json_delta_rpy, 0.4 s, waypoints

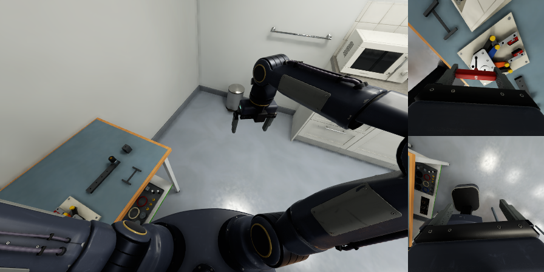R 394 -206 370, 0 0 -100, 0 -100 0, 110. L 110 594 138, -1 0 -100, 94 35 -1, 83. Base. Camera 47 -5 775, 62 -5 -78, -8 -100 0

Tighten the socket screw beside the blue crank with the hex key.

{"right": {"position": {"x": 0.1, "y": 0.2, "z": 0.0}}, "left": {"position": {"x": 0.9, "y": 0.2, "z": 0.1}, "rotation": {"roll": -0.4, "pitch": -0.4, "yaw": -54.9}, "grip": 0.67}}
